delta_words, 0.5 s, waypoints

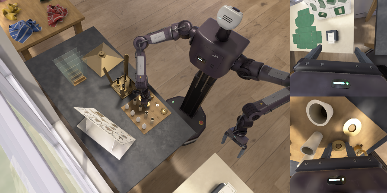R 125 1710 859, 17 98 -4, 24 0 97, 44. L 589 1328 390, -10 88 -46, -52 35 78, 110. Base. Camera 1725, 6 88 48, 100 -7 0

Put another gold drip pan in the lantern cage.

R left 2 up 29 away 2 cw 1 close 10 L right 0 B500500500
